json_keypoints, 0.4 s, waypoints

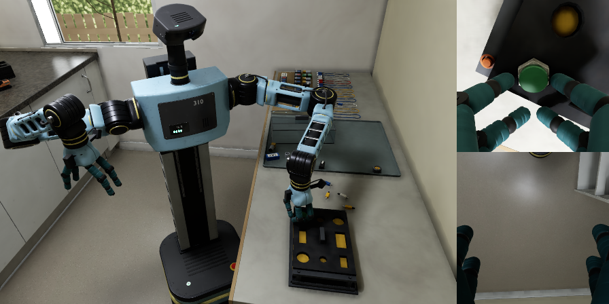R 328 -335 319, 0 0 -100, 57 82 0, 112, tips 19 -66 131, 19 66 131, -19 66 131, -19 -66 131. L 459 243 73, 0 1 -100, 100 -4 0, 34, tips 18 25 131, 19 -26 131, -19 -10 126, -19 12 127. Base. Camera 1100 -206 881, -77 27 -58, 36 93 -5
{"right": {"points": [328.2, -334.6, 439.0, 290.7, -388.7, 319.0, 366.2, -280.7, 319.1], "thumb": [18.6, -65.9, 131.1], "index": [18.6, 65.8, 131.2], "middle": [-18.6, 65.8, 131.2], "ring": [-18.6, -65.7, 131.2]}, "left": {"points": [458.4, 242.3, 193.2, 485.6, 241.9, 73.2, 431.5, 243.9, 73.2], "thumb": [18.5, 24.7, 130.7], "index": [18.6, -25.6, 130.6], "middle": [-18.6, -10.0, 126.0], "ring": [-18.6, 11.7, 127.1]}, "base": [0.0, 0.0, 0.000]}

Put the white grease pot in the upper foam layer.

{"right": {"points": [329.0, -334.3, 438.9, 291.4, -388.4, 318.9, 366.9, -280.5, 318.9], "thumb": [18.6, -65.8, 131.2], "index": [18.6, 65.7, 131.2], "middle": [-18.6, 65.7, 131.2]}, "left": {"points": [456.9, 247.4, 222.2, 483.5, 247.3, 102.1, 429.9, 248.8, 102.2], "thumb": [18.5, 24.3, 130.9], "index": [18.6, -24.8, 130.9], "middle": [-18.6, -18.0, 129.0], "ring": [-18.6, 19.2, 129.2]}, "base": [0.1, -0.1, 0.000]}
